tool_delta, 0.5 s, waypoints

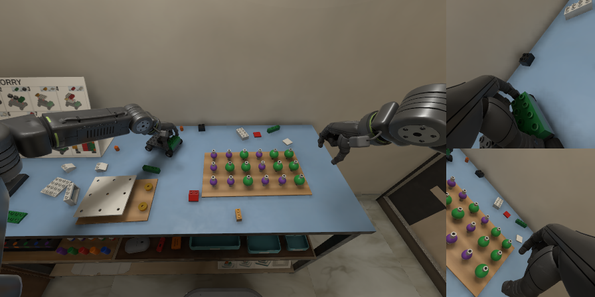R 270 322 301, 1 100 0, -17 0 98, 30, tips 13 10 105, 12 69 105, 5 36 63, -8 34 55, -18 33 50. L -210 476 505, 3 100 0, -33 1 -95, 40, tips 15 -2 105, 17 -72 106, 5 -38 53, -9 -36 47, -18 -35 43. Base. Head 0 46. Camera 520, 0 72 70, 100 0 0

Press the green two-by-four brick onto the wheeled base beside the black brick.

R500502501500500500501t500500500i500500500m500500500r500500499l500500500 L496501512499499500503t500502500i501497500m500500500r500501500l500500500
